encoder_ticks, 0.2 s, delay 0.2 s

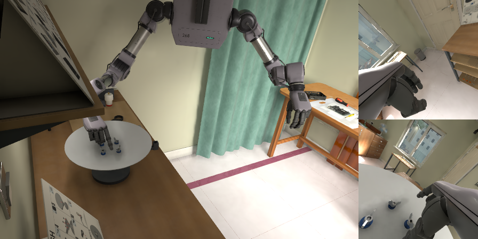R joints 16 29 82 68 -61 -51, 576 -360 182, 23 19 -95, 73 61 30, 64, tips 17 -6 125, 26 103 125, 5 44 74, -11 40 66, -27 38 59. L joints -1 43 124 27 -82 33, 462 419 308, 0 0 -100, -98 -20 0, 23, tips 15 -28 124, 22 -66 125, 5 -65 125, -11 -40 66, -27 -38 60. Torso joints 630. Base. Camera 1473 -64 857, -87 1 -50, -5 99 9
2235,2377,2981,2823,1352,1464,64,17,-6,125,26,103,125,5,44,74,-11,40,66,-27,38,59,2032,2535,3460,2352,1114,2422,23,15,-28,124,22,-66,125,5,-65,125,-11,-40,66,-27,-38,60,630,0,0,2048

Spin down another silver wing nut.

2146,2409,3082,2836,1381,1506,71,14,-13,122,26,105,124,5,44,74,-12,40,65,-27,38,59,2031,2538,3460,2353,1115,2423,23,15,-28,124,22,-66,125,5,-65,125,-12,-40,66,-27,-38,60,630,0,0,2048
